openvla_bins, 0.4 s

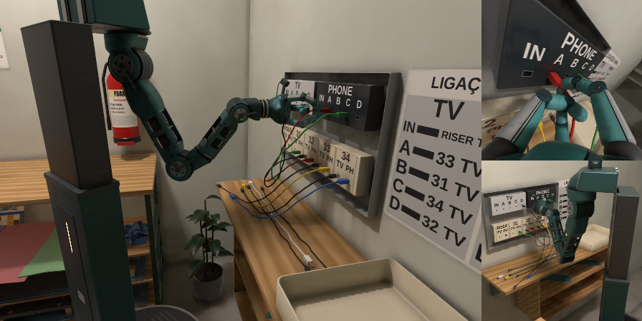R 230 -148 835, 90 12 -42, -43 29 -85, 15, tips 0 29 104, 8 4 148, -8 5 148. Base. Camera 493, 1 -95 -30

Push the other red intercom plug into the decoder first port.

123 128 128 128 128 128 28 128 128 128 128 128 128 128 128 128 128 128 128
